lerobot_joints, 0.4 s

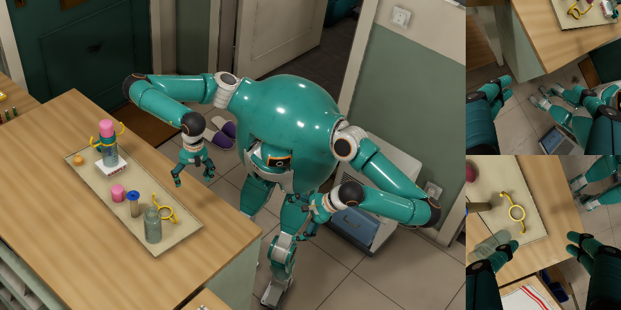R joints 117 65 -66 111 112 -99 -67, 421 -134 182, 0 0 -100, -79 61 1, 76, tips 0 -49 145, 12 44 146, -12 44 146. L joints 40 79 6 132 -67 81 -71, 363 198 138, 11 -59 -80, -66 -65 39, 97, tips 0 56 146, 12 -58 147, -12 -58 147. Torso joints 430. Base. Camera 1439 495 1500, -63 -31 -71, -49 87 6
{"right_j1.pos": 117.0, "right_j2.pos": 65.2, "right_j3.pos": -66.5, "right_j4.pos": 111.5, "right_j5.pos": 111.5, "right_j6.pos": -99.0, "right_j7.pos": -66.9, "right_grip.pos": 60, "right_thumb_x.pos": 0.0, "right_thumb_y.pos": -48.7, "right_thumb_z.pos": 145.5, "right_index_x.pos": 11.5, "right_index_y.pos": 44.5, "right_index_z.pos": 145.7, "right_middle_x.pos": -11.5, "right_middle_y.pos": 44.5, "right_middle_z.pos": 145.7, "left_j1.pos": 40.0, "left_j2.pos": 79.4, "left_j3.pos": 5.8, "left_j4.pos": 131.7, "left_j5.pos": -67.4, "left_j6.pos": 80.7, "left_j7.pos": -71.1, "left_grip.pos": 77, "left_thumb_x.pos": 0.0, "left_thumb_y.pos": 56.5, "left_thumb_z.pos": 145.6, "left_index_x.pos": 11.5, "left_index_y.pos": -57.8, "left_index_z.pos": 146.7, "left_middle_x.pos": -11.5, "left_middle_y.pos": -57.8, "left_middle_z.pos": 146.7, "t1.pos": 429.7, "forward.pos": 0.0, "left.pos": 0.0, "turn_left.pos": 0.0}

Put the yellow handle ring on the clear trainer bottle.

{"right_j1.pos": 107.5, "right_j2.pos": 70.2, "right_j3.pos": -68.6, "right_j4.pos": 110.2, "right_j5.pos": 103.5, "right_j6.pos": -94.2, "right_j7.pos": -93.7, "right_grip.pos": 54, "right_thumb_x.pos": 0.0, "right_thumb_y.pos": -42.4, "right_thumb_z.pos": 145.5, "right_index_x.pos": 11.5, "right_index_y.pos": 40.4, "right_index_z.pos": 144.4, "right_middle_x.pos": -11.5, "right_middle_y.pos": 40.4, "right_middle_z.pos": 144.4, "left_j1.pos": 48.6, "left_j2.pos": 64.8, "left_j3.pos": -10.0, "left_j4.pos": 129.2, "left_j5.pos": -81.0, "left_j6.pos": 71.2, "left_j7.pos": -80.2, "left_grip.pos": 70, "left_thumb_x.pos": 0.0, "left_thumb_y.pos": 54.0, "left_thumb_z.pos": 145.6, "left_index_x.pos": 11.5, "left_index_y.pos": -50.6, "left_index_z.pos": 146.7, "left_middle_x.pos": -11.5, "left_middle_y.pos": -50.6, "left_middle_z.pos": 146.7, "t1.pos": 429.6, "forward.pos": 0.0, "left.pos": 0.0, "turn_left.pos": 0.0}
